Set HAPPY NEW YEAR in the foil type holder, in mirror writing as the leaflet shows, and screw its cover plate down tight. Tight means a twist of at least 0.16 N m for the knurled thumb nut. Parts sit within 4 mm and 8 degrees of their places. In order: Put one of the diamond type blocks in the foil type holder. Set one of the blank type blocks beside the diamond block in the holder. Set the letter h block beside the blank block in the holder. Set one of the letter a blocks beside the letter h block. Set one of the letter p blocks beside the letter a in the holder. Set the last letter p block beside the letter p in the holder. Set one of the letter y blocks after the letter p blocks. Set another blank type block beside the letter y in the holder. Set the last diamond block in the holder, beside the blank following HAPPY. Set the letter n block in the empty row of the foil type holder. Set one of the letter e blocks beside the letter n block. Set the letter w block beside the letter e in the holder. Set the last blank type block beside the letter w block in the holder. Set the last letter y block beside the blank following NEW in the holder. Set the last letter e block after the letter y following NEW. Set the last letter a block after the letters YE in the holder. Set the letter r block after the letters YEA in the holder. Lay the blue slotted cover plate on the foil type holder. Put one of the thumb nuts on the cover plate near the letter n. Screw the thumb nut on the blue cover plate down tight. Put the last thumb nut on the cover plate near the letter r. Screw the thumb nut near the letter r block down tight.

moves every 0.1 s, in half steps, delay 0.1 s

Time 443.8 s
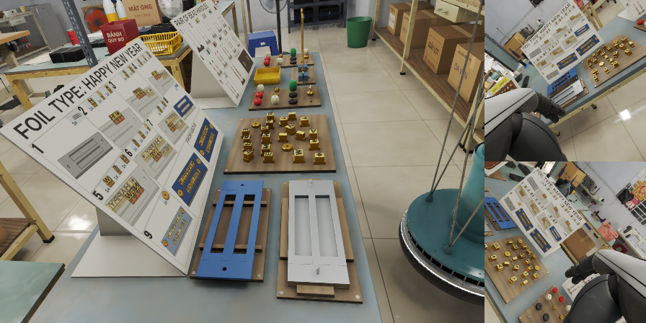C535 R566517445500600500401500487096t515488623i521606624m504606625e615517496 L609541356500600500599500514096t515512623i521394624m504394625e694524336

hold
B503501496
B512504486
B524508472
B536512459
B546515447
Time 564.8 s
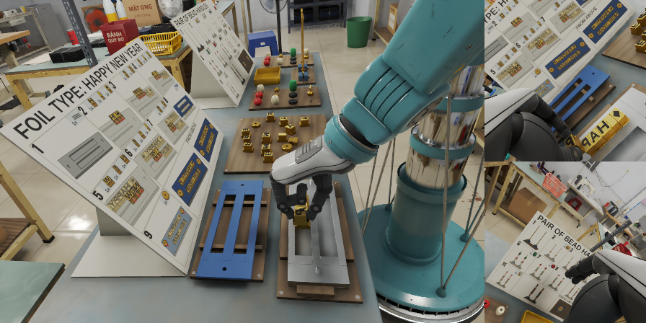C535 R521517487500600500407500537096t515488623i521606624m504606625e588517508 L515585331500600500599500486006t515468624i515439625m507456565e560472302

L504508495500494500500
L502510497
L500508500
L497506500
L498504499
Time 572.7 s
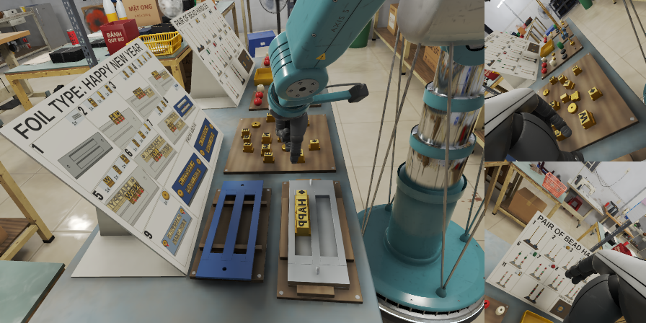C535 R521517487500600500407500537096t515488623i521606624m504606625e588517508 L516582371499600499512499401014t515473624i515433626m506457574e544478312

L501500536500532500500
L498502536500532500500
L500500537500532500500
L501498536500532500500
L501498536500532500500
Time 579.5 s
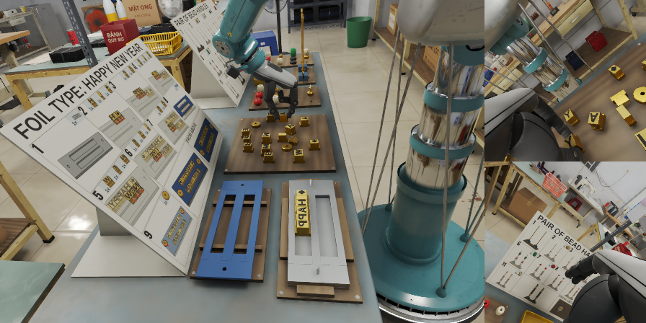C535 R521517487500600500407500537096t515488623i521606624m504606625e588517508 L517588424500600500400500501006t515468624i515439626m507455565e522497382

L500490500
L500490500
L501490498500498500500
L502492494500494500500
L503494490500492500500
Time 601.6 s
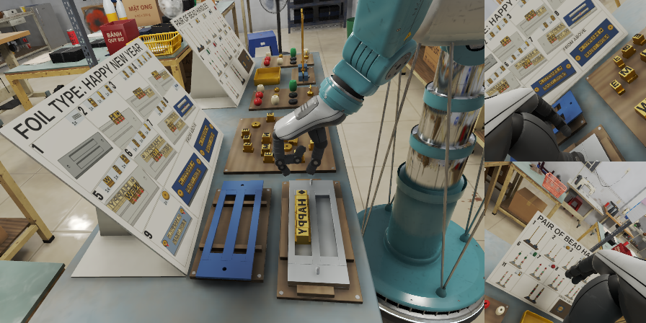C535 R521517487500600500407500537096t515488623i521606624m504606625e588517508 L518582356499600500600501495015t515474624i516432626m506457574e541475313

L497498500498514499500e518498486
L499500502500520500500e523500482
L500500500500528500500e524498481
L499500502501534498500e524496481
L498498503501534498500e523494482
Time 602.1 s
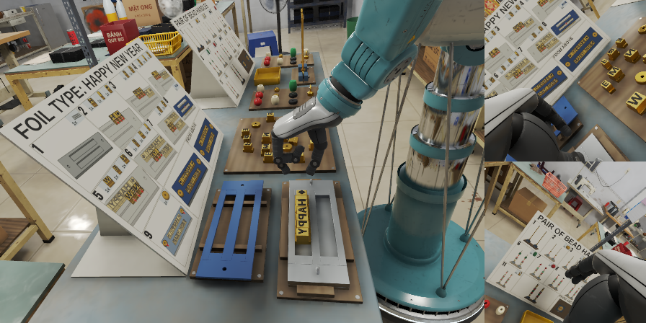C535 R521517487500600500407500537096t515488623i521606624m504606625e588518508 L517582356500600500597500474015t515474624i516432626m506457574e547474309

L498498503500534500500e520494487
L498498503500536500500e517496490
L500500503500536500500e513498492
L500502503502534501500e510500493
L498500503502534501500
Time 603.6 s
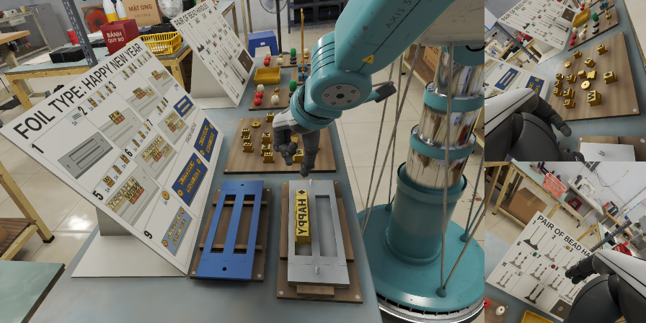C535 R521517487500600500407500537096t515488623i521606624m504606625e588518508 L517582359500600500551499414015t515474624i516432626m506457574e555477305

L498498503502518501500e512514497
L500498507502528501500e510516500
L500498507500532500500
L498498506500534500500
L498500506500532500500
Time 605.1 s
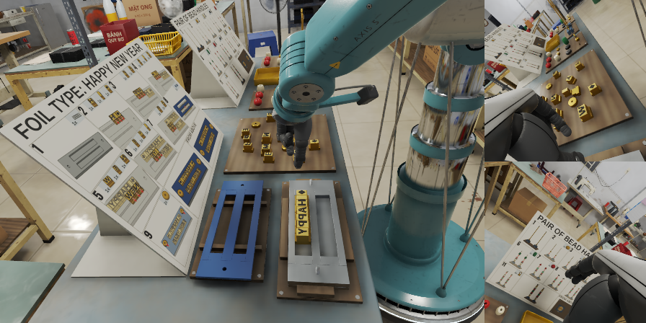C535 R521517487500600500407500537096t515488623i521606624m504606625e588517508 L517582367500600500525500403015t515474624i516432626m506457574e556484307

L503500530500474500500
L503500532500474500500
L505500536501474498500
L505500536501474498500
L505500534500474500500
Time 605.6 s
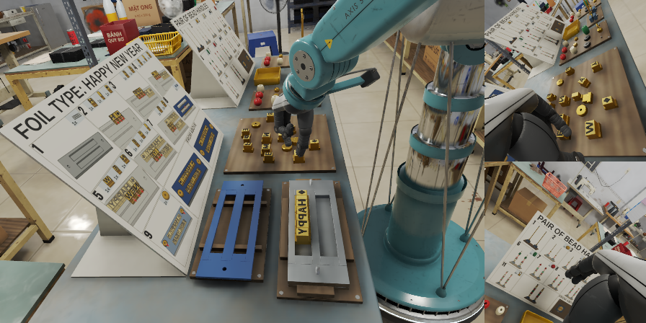C535 R521517487500600500407500537096t515488623i521606624m504606625e588517508 L518582376501600500546500411015t515474624i516432626m506457574e555486307

L503500532500472503500
L503500532500470503500e544556508
L503500530500470500500
L501500526500472500500
L500498523499474502500
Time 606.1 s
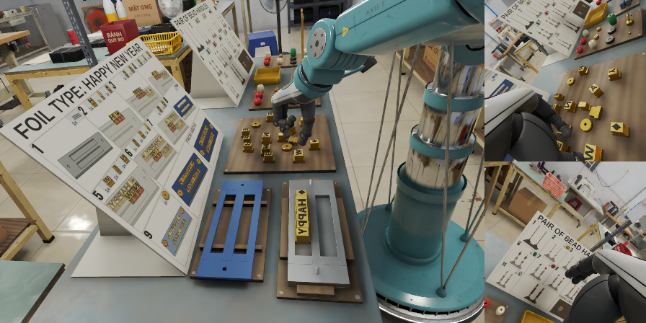C535 R521517487500600500407500537096t515488623i521606624m504606625e588517508 L519581384500600501568500426015t515474624i516432626m506457574e565498309

L502500521499472502500
L502500521500472500500
L503498520500472500500
L503498520500472500500
L501500518500472500500
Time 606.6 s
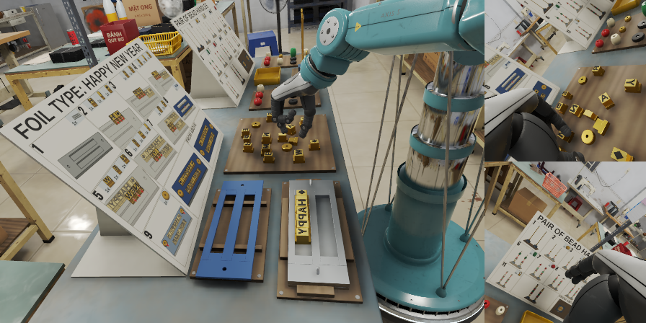C535 R521517487500600500407500537096t515488623i521606624m504606625e588517508 L520581390500600501586500448015t515474624i516432626m506457574e575512316

L501502518500474500500
L501500518499474502500
L503500520499472502500
L501500518500472500500
L501502518500472500500
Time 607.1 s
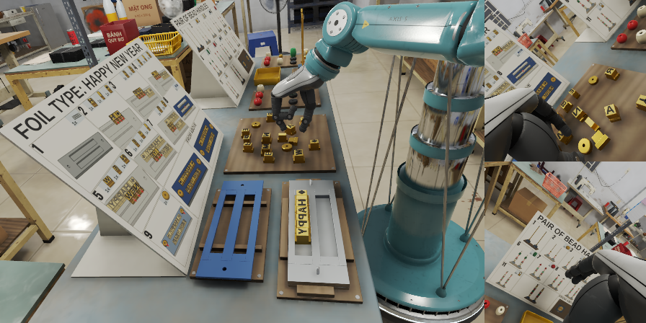C535 R521517487500600500407500537096t515488623i521606624m504606625e588517508 L520581395500600501596500472015t515474624i516432626m506457574e583523326

L499502514500472500500
L499504514500472500500
L499506514500474500500
L502506514499474502500
L502506511499478502500
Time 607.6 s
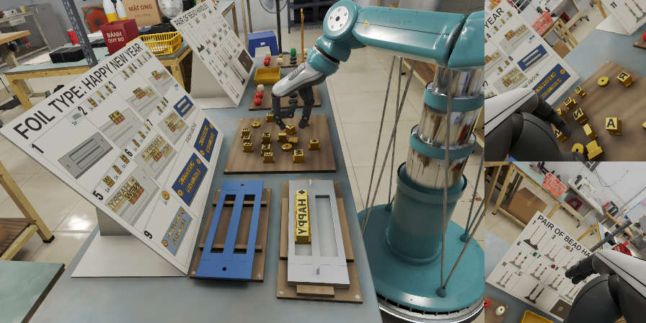C535 R521517487500600500407500537096t515488623i521606624m504606625e588517508 L520582399500600501600500497015t515474624i516432626m506457574e588530338

L501506508500482500500
L501508506500488500500
L500508503500492500500
L500508503
L500508503
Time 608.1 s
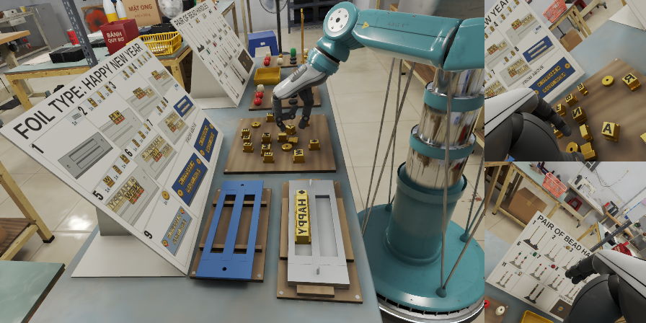C535 R521517487500600500407500537096t515488623i521606624m504606625e588517508 L520584400500600500600500507015t515474624i516432626m506457574e590533343

L500510503
L500510500
L500508500
L500506500
L500504500
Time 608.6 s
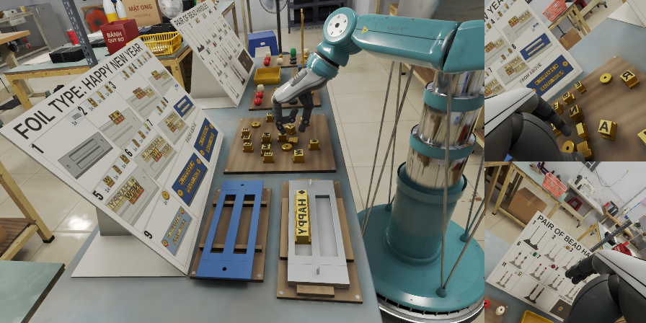C535 R521517487500600500407500537096t515488623i521606624m504606625e588517508 L520586400500600500600500507015t515474624i516432626m506457574e590533344

hold
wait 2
L501502498
L503506500
L503508500
L500510500
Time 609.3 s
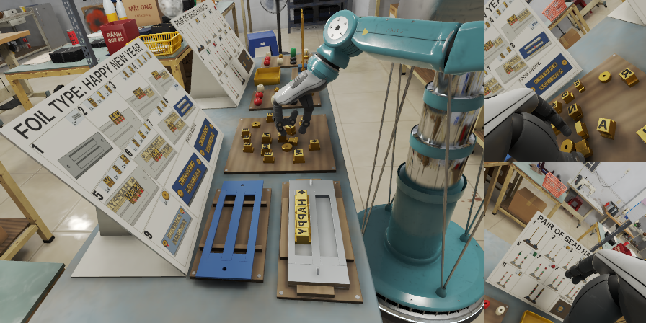C535 R521517487500600500407500537096t515488623i521606624m504606625e588517508 L521588400500600500600500507015t515474624i516432626m506457574e591533344

L501512498e494500495
L503512500e495500496
L503510500500502500500
L502510501
L502510501
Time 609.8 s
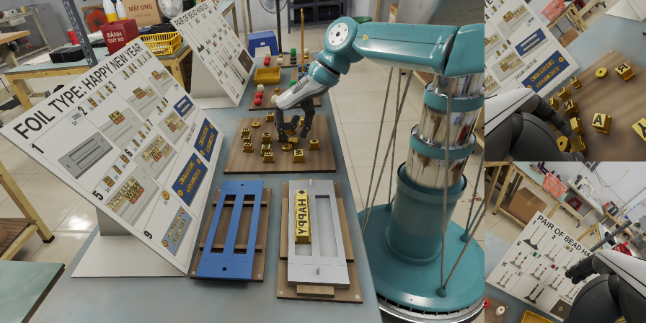C535 R521517487500600500407500537096t515488623i521606624m504606625e588517508 L521591400500600500600500506015t515474624i516432626m506457574e590533343

L500508503
L499506502
L500504500
hold
hold
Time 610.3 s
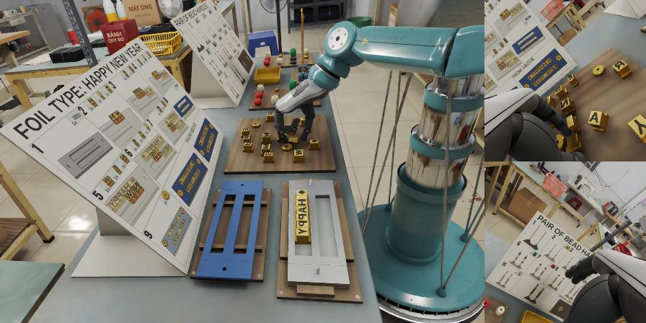C535 R521517487500600500407500537096t515488623i521606624m504606625e588517508 L521592400500600500600500506015t515474624i516432626m506457574e590533344

Lt500499500i499501500
Lt500497499i500503499
L498504499t500499500i500501500
L500504500t500498500i500502500
Lt500495499i500506499m500500498
L506500502500502500500t501494499m500500497
L509502502500504500500t500501500i500499500m500500501
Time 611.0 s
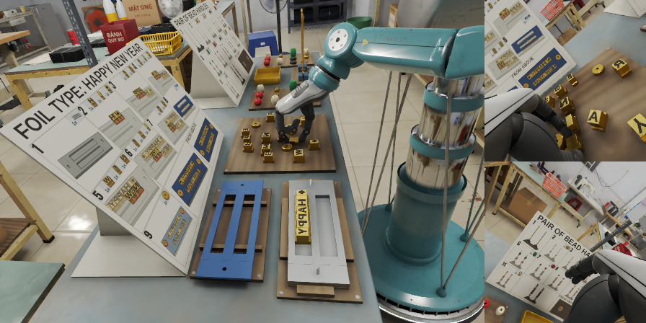C535 R521517487500600500407500537096t515488623i521606624m504606625e588517508 L522593400500600500600500506008t515470624i515437625m506457572e591533344

L512502501500506500500t500502501
L512502501500506500500
L512502501500504500500
L512502501500504500500
L513500502500506500500
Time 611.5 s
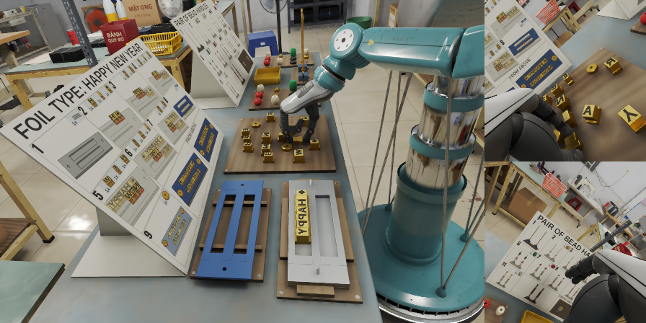C535 R521517487500600500407500537096t515488623i521606624m504606625e588517508 L524593401499600500600500502010t515471624i515434625m506457574e592532342

L514500501500506500500t500502500
L513500500500504500500
L512500501500504500500
L512500501500506500500
L510498500500506500500
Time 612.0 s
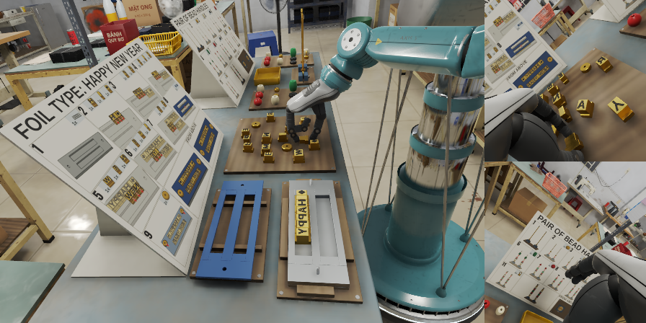C535 R521517487500600500407500537096t515488623i521606624m504606625e588517508 L528593401500600500600500497012t515472624i515434625m506457574e593532341

L509498502500504500500
L509500502500504500500t500499500
L512502501500506500500
L512502501
L508502499500504500500
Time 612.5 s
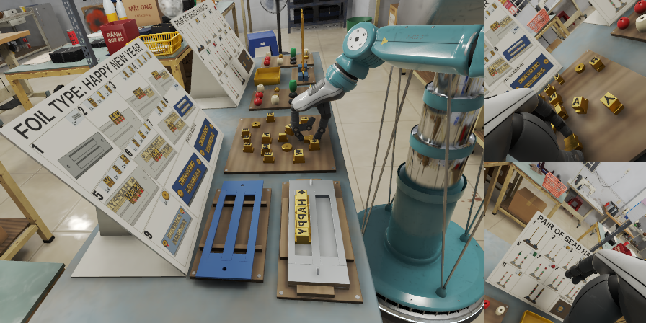C535 R521517487500600500407500537096t515488623i521606624m504606625e588517508 L531593401500600500600500492011t515471624i515434625m506457574e595530338

L504500501
L503500500t500501500
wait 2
Lt500502500i500499500
Lt500502500i500498500
L497500500t500502500
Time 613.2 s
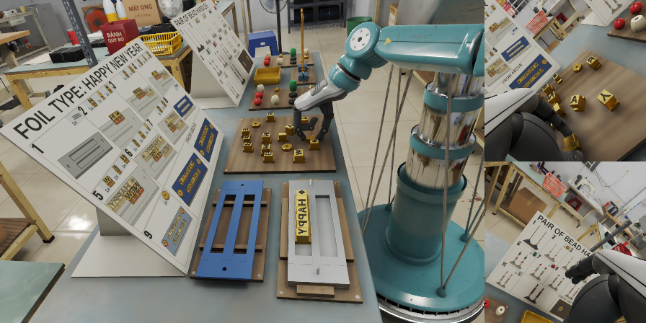C535 R521517487500600500407500537096t515488623i521606624m504606625e588517508 L531593401500600500600500491013t515473624i516433625m506457574e595530338

L497496500
L500494500
L500490500
L503486500
L503482500
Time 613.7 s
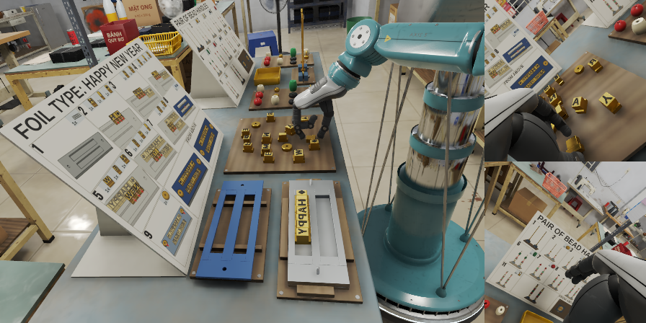C535 R521517487500600500407500537096t515488623i521606624m504606625e588517508 L531591401499600500600501491015t515474624i516432625m506457574e595530338

L503478500
L498476499
L496478499
L486484502500502500500t500498500i500502500
L478490506t500494499i500505499m500500497
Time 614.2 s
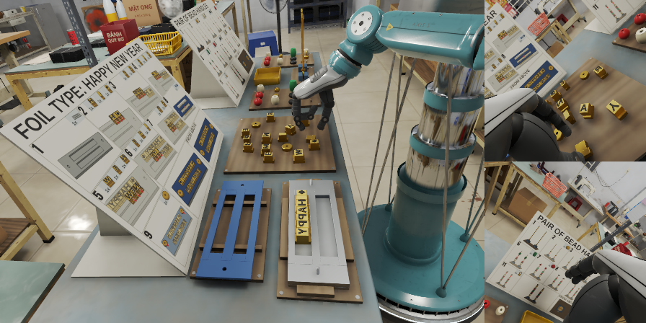C535 R521517487500600500407500537096t515488623i521606624m504606625e588517508 L531586401500600500600501490015t515474624i516432625m506457574e595529337

L468494506500504500500t500498500i500501500m500499500
L462496507500504500500t500495499i500504499m500500499e462502504
L459498504500504500500t500502501i499499501m500500502
L459500504500504500500m500500501
L462500504500504500500
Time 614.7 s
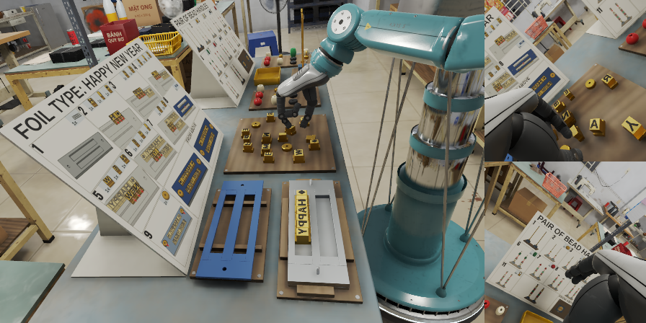C535 R521517487500600500407500537096t515488623i521606624m504606625e588517508 L522585403500600500599500487010t515470624i515435625m506457574e587530338

L469502502500504500500
L476506502
L483508502500502500500
L493508502
L500510500
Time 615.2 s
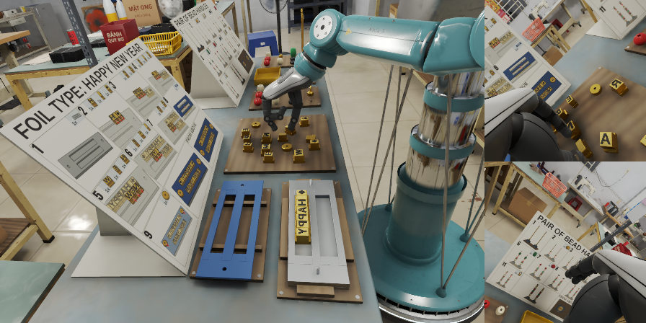C535 R521517487500600500407500537096t515488623i521606624m504606625e588517508 L515586403500600500599500484012t515472625i515434626m506457574e581531339

hold
L500502500
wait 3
L502502501
L500504503500498500500
L500508503500496500500
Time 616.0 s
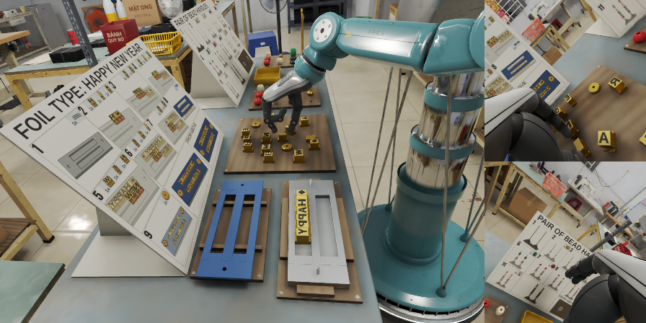C535 R521517487500600500407500537096t515488623i521606624m504606625e588517508 L515587404500600500599500484012t515472625i515434626m506457574e582531340

L499510504500494500500
L499512504500492500500
L499512504
L499512502
L498510499
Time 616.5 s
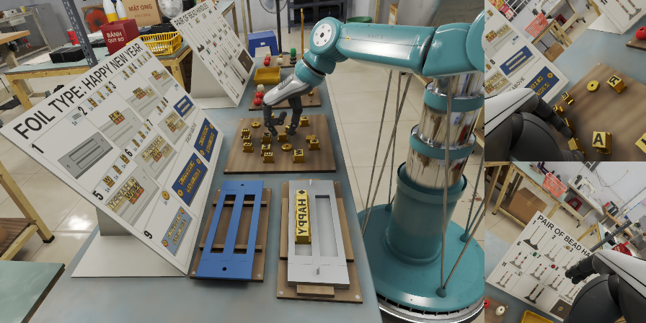C535 R521517487500600500407500537096t515488623i521606624m504606625e588517508 L515590405500600500599500489012t515472625i515434626m506457574e583532343

L498510499
hold
hold
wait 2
L500500497
L501498496t500496500i501505500
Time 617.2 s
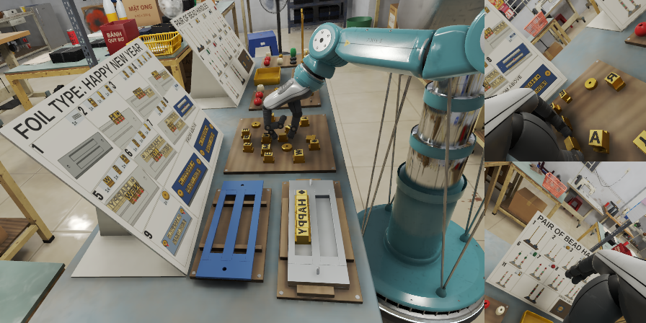C535 R521517487500600500407500537096t515488623i521606624m504606625e588517508 L515592404500600500599500489012t515472625i515434626m506457574e583532343

Lt500494500i501507500
Lt500494500i501507500
Lt500499499i500504499
Lt501495498i501506498m500500499
Lt501492497i501508497m500500497
